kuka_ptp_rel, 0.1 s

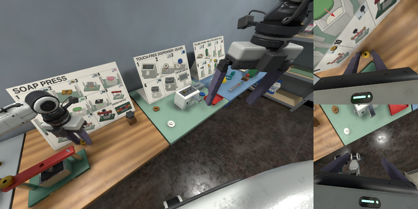R joints -6 118 28 121 -56 93 -123, 321 -330 1047, 0 0 -100, -28 -96 0, 128. L joints 72 46 -78 95 77 -89 29, 484 239 796, 0 0 -100, -33 -95 0, 46. Torso joints 307. Base. Camera 148 -25 1279, 68 -22 -70, -30 -95 0

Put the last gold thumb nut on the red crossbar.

L: PTP_REL {A1 -0.04, A2 0.01, A3 0.00, A4 -0.10, A5 0.01, A6 0.02, A7 -0.10}
L: GRIP(6.3)
